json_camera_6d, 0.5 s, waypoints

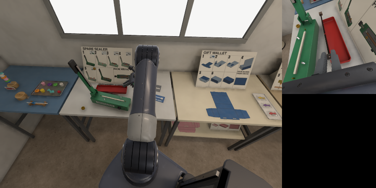R -126 -72 966, -76 36 53, 8 -76 64, 13. Base. Camera 1551, 0 -64 -77
{"arm": {"position": [-0.126, -0.072, 0.966], "rotation": [-0.639, -0.533, -0.555, 0.084, -0.765, 0.639], "gripper": 0.013}, "base": [0.000, 0.000, 0.000]}

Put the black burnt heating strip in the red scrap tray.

{"arm": {"position": [-0.129, -0.065, 0.999], "rotation": [-0.638, -0.525, -0.563, 0.069, -0.767, 0.638], "gripper": 0.006}, "base": [0.000, 0.000, 0.000]}
